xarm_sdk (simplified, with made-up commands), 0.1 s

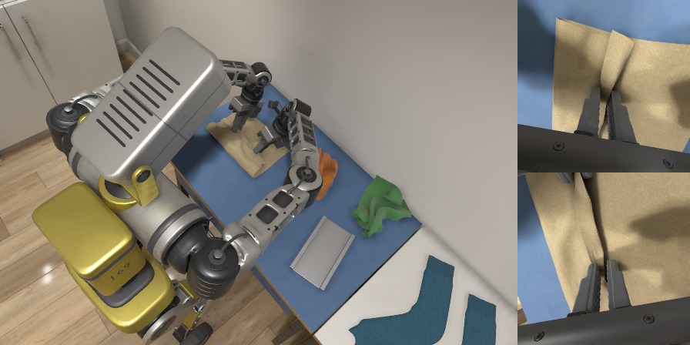R 490 21 823, -35 29 -89, 91 -13 -40, 10. L 501 134 822, -40 1 -91, 91 -13 -40, 11. Base. Camera -84 -361 1789, 45 28 -85, 67 -73 11
right.set_servo_cartesian([490.1, 20.6, 823.2, -155.6, -12.7, 76.2])
right.set_gripper_position(78)
left.set_servo_cartesian([500.7, 134.1, 822.0, -156.2, 2.6, 83.1])
left.set_gripper_position(84)
base.move(0.0, 0.0, 0.0)

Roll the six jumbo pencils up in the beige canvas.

right.set_servo_cartesian([490.8, 20.6, 826.3, -157.6, -13.2, 76.6])
right.set_gripper_position(136)
left.set_servo_cartesian([501.4, 134.2, 826.1, -157.8, 2.9, 83.0])
left.set_gripper_position(142)
base.move(0.1, 0.0, 0.0)
